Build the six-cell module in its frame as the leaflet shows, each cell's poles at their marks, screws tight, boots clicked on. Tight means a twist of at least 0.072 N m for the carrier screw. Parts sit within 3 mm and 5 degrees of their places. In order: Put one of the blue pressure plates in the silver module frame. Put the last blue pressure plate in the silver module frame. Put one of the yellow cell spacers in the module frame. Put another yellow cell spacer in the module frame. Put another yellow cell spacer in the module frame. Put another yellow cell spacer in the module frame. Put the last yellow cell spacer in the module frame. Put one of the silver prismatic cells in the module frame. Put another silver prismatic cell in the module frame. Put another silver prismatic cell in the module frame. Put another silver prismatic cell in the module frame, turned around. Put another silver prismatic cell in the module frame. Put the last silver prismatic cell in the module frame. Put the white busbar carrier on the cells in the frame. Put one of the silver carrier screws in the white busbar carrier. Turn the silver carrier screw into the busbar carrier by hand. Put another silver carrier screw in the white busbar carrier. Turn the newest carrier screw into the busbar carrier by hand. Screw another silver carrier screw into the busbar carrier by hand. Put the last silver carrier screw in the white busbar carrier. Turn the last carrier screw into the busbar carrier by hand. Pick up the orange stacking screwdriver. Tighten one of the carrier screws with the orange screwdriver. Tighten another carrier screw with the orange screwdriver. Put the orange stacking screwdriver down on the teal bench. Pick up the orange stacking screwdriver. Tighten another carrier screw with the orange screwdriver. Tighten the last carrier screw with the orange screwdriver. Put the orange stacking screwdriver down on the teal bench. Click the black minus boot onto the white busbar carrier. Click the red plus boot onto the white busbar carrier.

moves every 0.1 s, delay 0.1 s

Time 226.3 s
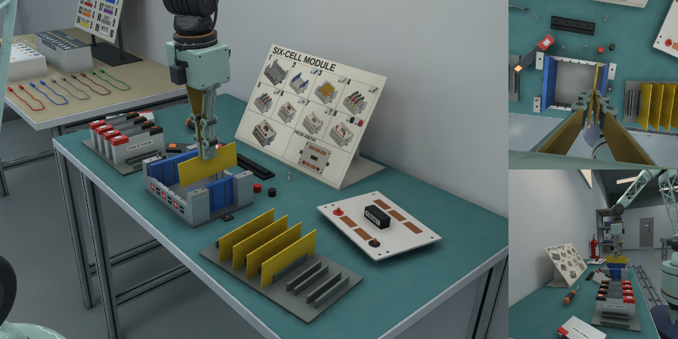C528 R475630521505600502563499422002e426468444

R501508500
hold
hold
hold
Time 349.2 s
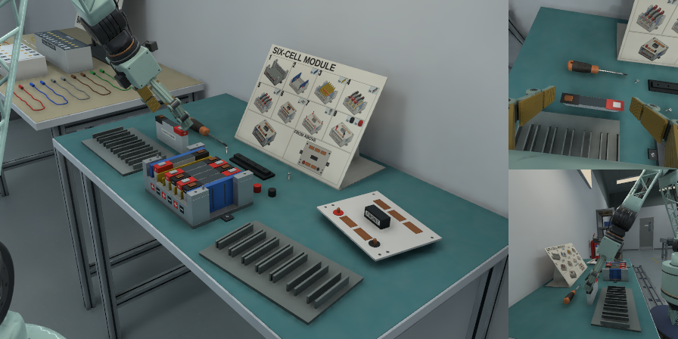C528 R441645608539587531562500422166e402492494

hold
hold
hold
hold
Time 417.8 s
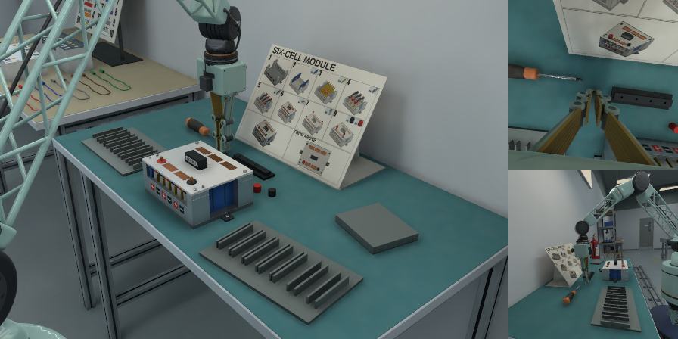C528 R479657593500600500563500422008e441508502

R500480500
R500466499
R499456499
R496451495499497500500
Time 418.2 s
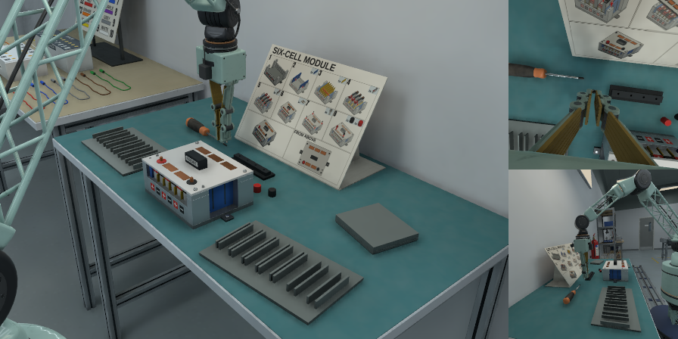C528 R479644593500600501563500422008e439502497

R491455488499493500500
R483466477499488501500
R476476467499483501500
R471487461499479500500
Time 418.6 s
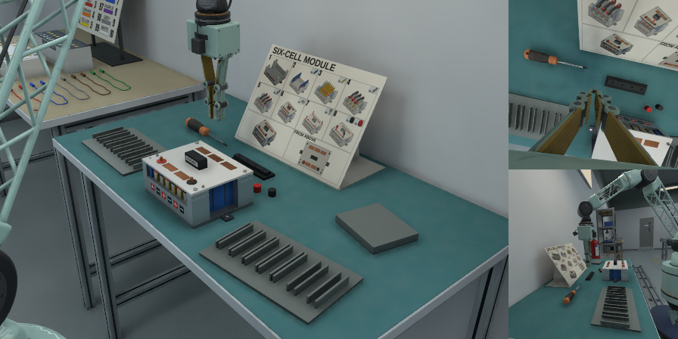C528 R473629584501600501575500434008e433491485

R469494458498477500500
R469499457498477501500
R469500457498477501500
R469499457498477501500
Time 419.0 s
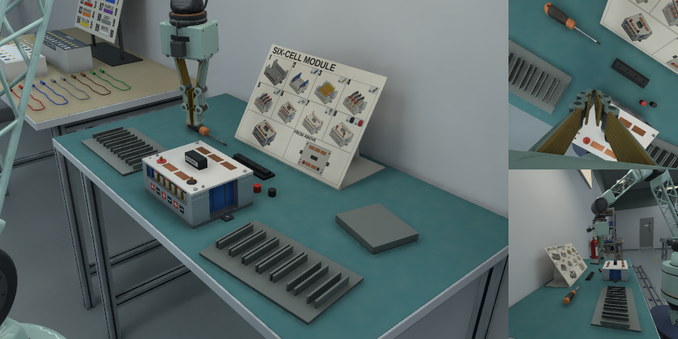C528 R460627566501600502593500463008e424480471

R469500458497478501500
R469501457497478501500
R469502458498477501500
R471505460498479501500
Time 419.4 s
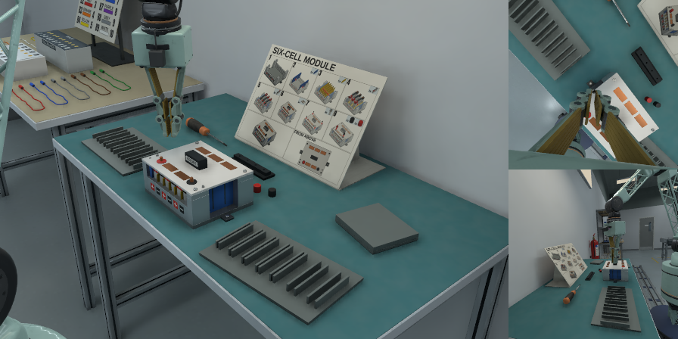C528 R446627548501600502600499495008e416471458

R475510466498482501500
R483515477498487502500
R491514488498493502500
R498510496
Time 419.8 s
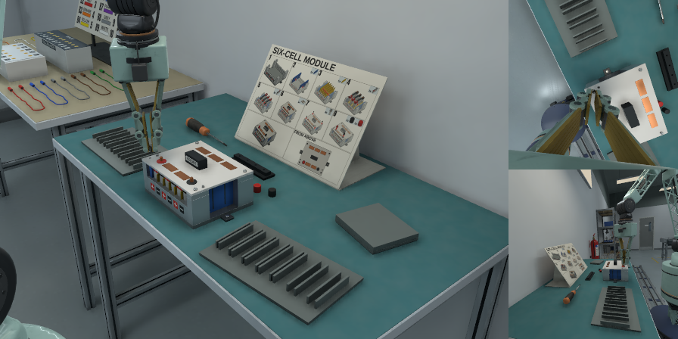C528 R439633538501600501599499515008e413469453

hold
R500500500500500500500
hold
R500500500
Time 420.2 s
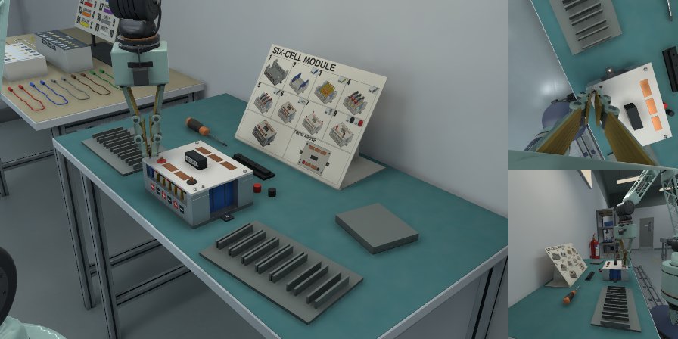C528 R438633537500600500599500516008e414469454

hold
R500501500
R500503499
R500505500
R500505500
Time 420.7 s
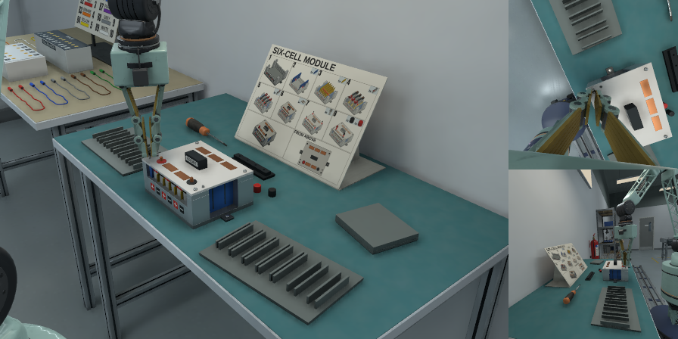C528 R439634537500600500599500515008e414470454

R499505500
R500504499
R500504500
R500503500
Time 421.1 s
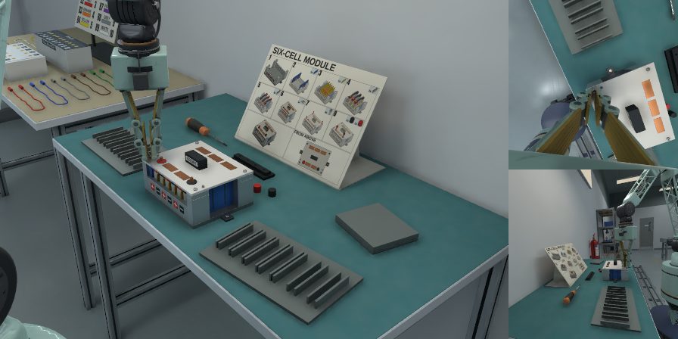C528 R439636537500600500599500515008e414470455

R500503500
R500500500
hold
hold
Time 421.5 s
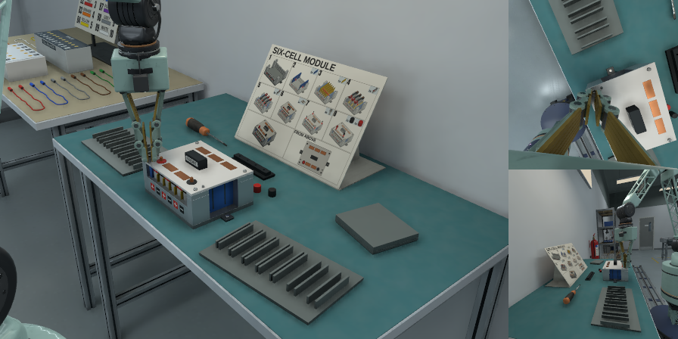C528 R439637537500600500599500515008e414470456

hold
hold
hold
R500500500500502500500
R498500500500514500500
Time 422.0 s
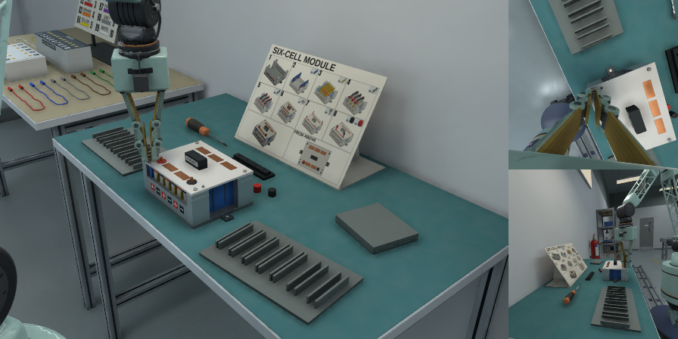C528 R438637537500600500599500514008e414470456

R497500500500528500500
R496500500500534500500
R497500501500534501500
R497500501500535502500
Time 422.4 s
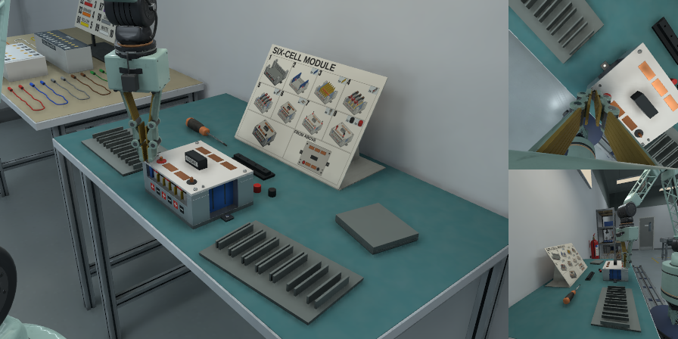C528 R437637538501600500595499470008e413470456

R497500502500535502500
R497500502501535501500
R497500502501533499515
R498500502500521499503
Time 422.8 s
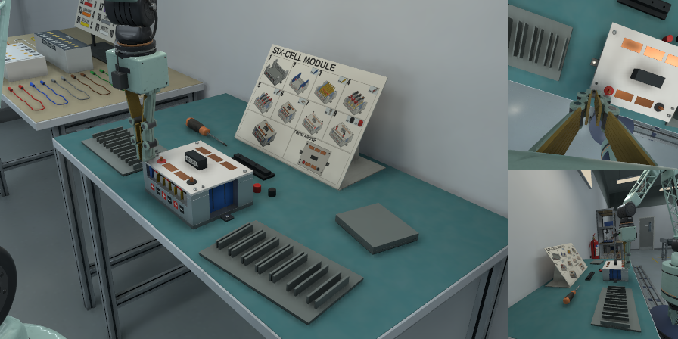C528 R436637538501600500568500427008e413470456

hold
R500501500
R500502499
R499502499501500501500
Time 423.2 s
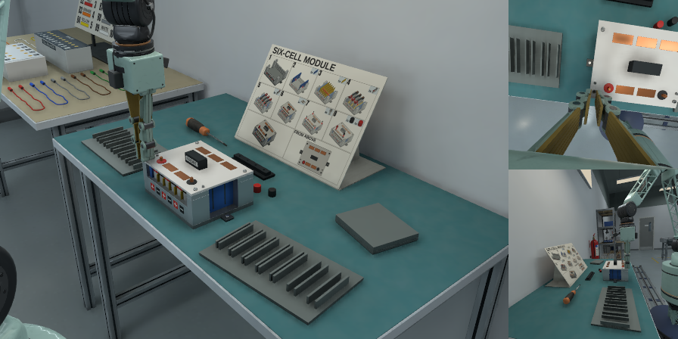C528 R436637538501600500563499422011e413471457

R499501499
R502500496
R506500494
R510500498
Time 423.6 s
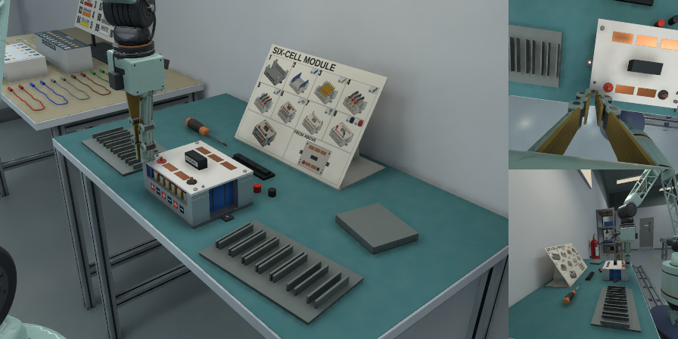C528 R436637538500600501563501422014e413470456

R514500503
R517501507
R516501508
R506501511499500498506
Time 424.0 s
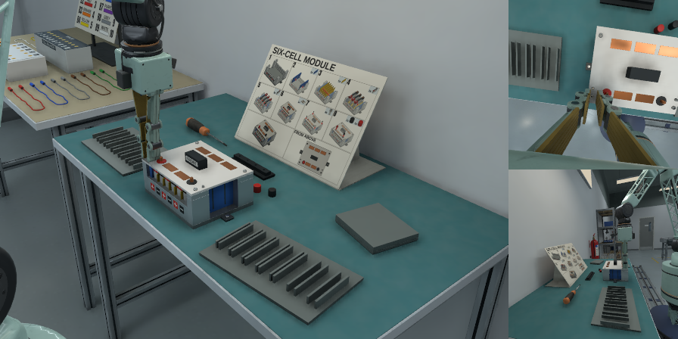C528 R440637541499600501563501422015e416472458

R497501513
R489501506
R487500497
R486500490
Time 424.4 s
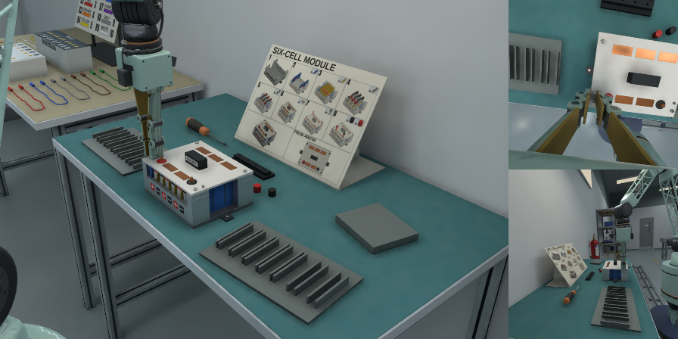C528 R439637542502600499563498423014e414472460

R489500487
R493500490
hold
R500501500
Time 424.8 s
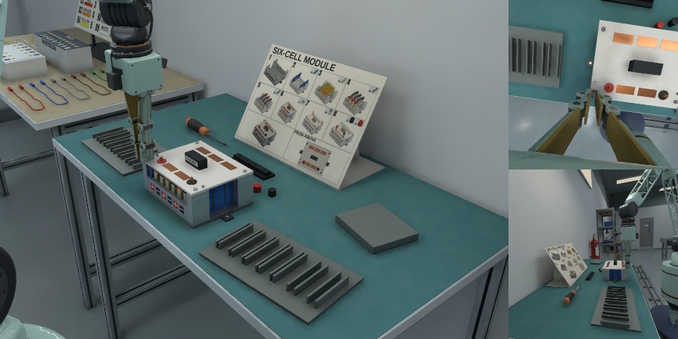C528 R435637538501600501563500422011e412470456

hold
R501501499
R503500496
R506500494
